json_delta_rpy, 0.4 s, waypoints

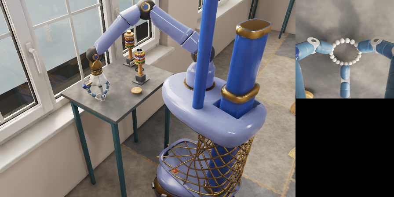R 399 396 812, 0 0 -100, 96 -30 0, 48, tips 0 -32 134, 29 15 135, -27 17 134. Base. Camera -609 891 1609, 62 -51 -60, -64 -76 -2

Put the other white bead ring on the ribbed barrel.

{"arm": {"position": {"x": 0.1, "y": -0.9, "z": 4.1}, "grip": 0.23, "thumb": {"thumb_x": 0.0, "thumb_y": 17.0, "thumb_z": -9.0}, "index": {"index_x": -25.0, "index_y": -11.1, "index_z": -14.0}, "middle": {"middle_x": 20.0, "middle_y": -15.0, "middle_z": -13.0}}, "base": {"forward": 0.0, "left": 0.1, "turn_left": 0.0}}
